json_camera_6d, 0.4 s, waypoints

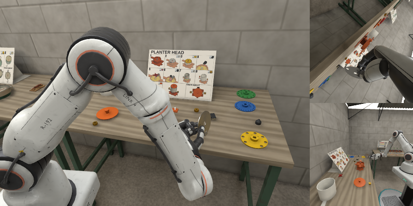R 183 106 808, 65 -44 62, -74 -16 66, 0, tips 21 58 176, 34 75 177, 8 76 177, -14 61 80, -31 59 72. Base. Camera 627, -7 -85 -52
{"arm": {"position": [0.183, 0.106, 0.808], "rotation": [0.187, 0.885, 0.426, -0.738, -0.160, 0.656], "gripper": 0.000, "thumb": [0.021, 0.058, 0.176], "index": [0.034, 0.075, 0.177], "middle": [0.008, 0.076, 0.177], "ring": [-0.014, 0.061, 0.080], "little": [-0.031, 0.059, 0.072]}, "base": [0.000, 0.000, 0.000]}

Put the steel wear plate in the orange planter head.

{"arm": {"position": [0.185, 0.104, 0.808], "rotation": [-0.189, 0.812, 0.552, -0.778, -0.467, 0.420], "gripper": 0.000, "thumb": [0.024, 0.083, 0.166], "index": [0.031, 0.063, 0.172], "middle": [0.008, 0.064, 0.171], "ring": [-0.015, 0.061, 0.080], "little": [-0.030, 0.059, 0.073]}, "base": [0.000, 0.000, 0.000]}
